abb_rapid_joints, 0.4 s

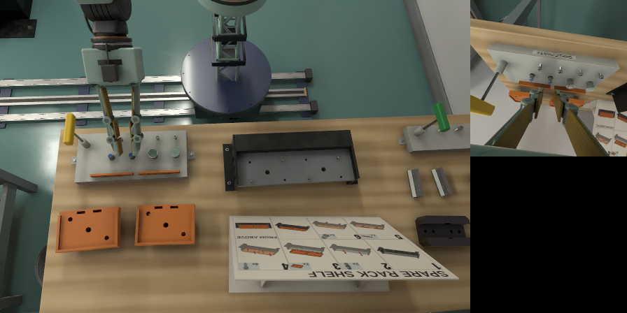R joints 41 60 136 -34 -64 -12, 671 -323 91, 78 0 -62, 0 100 0, 30. Torso joints 310. Base. Camera 977 -108 871, -32 8 -94, 7 100 6
MoveAbsJ [40.6,59.8,136.4,-34.3,-64.4,-11.6], vmax, fine, tool0;
g_MoveTo 30.4;
Set_torso [310.0];
Set_base [0.0,0.0,0.0];

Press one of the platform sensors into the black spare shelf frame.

MoveAbsJ [40.6,62.4,135.3,-34.0,-65.6,-12.5], vmax, fine, tool0;
